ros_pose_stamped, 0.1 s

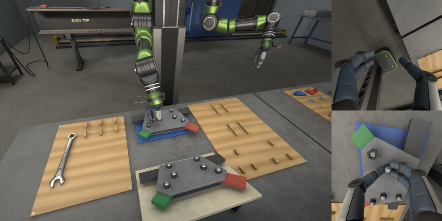R 570 -267 53, -4 0 -100, -98 -21 4, 10, tips 0 -14 146, 12 15 147, -12 13 146. L 349 452 164, -1 0 -100, 83 -56 0, 55, tips 0 37 146, 12 -35 146, -12 -36 146. Base. Camera 1085 -386 537, -73 24 -63, 29 96 4
right_pose: {position: {x: 0.5704, y: -0.2665, z: 0.0532}, orientation: {x: 0.777, y: -0.629, z: -0.017, w: 0.011}}
right_gripper: {position: 0.0104}
right_thumb: {thumb_x: 0.0000, thumb_y: -0.0136, thumb_z: 0.1456}
right_index: {index_x: 0.0115, index_y: 0.0150, index_z: 0.1469}
right_middle: {middle_x: -0.0115, middle_y: 0.0128, middle_z: 0.1463}
left_pose: {position: {x: 0.3490, y: 0.4524, z: 0.1640}, orientation: {x: -0.885, y: -0.466, z: 0.003, w: 0.001}}
left_gripper: {position: 0.0550}
left_thumb: {thumb_x: 0.0000, thumb_y: 0.0366, thumb_z: 0.1457}
left_index: {index_x: 0.0115, index_y: -0.0350, index_z: 0.1462}
left_middle: {middle_x: -0.0115, middle_y: -0.0362, middle_z: 0.1464}
base: {forward: 0.0000, left: 0.0000, turn_left: 0.000}

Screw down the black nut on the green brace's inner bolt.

right_pose: {position: {x: 0.5712, y: -0.2671, z: 0.0520}, orientation: {x: 0.769, y: -0.639, z: -0.013, w: 0.009}}
right_gripper: {position: 0.0093}
right_thumb: {thumb_x: 0.0000, thumb_y: -0.0129, thumb_z: 0.1446}
right_index: {index_x: 0.0115, index_y: 0.0137, index_z: 0.1466}
right_middle: {middle_x: -0.0115, middle_y: 0.0119, middle_z: 0.1465}
left_pose: {position: {x: 0.3493, y: 0.4522, z: 0.1640}, orientation: {x: -0.885, y: -0.466, z: 0.003, w: 0.001}}
left_gripper: {position: 0.0555}
left_index: {index_x: 0.0115, index_y: -0.0353, index_z: 0.1462}
left_middle: {middle_x: -0.0115, middle_y: -0.0363, middle_z: 0.1464}
base: {forward: 0.0001, left: 0.0000, turn_left: 0.000}
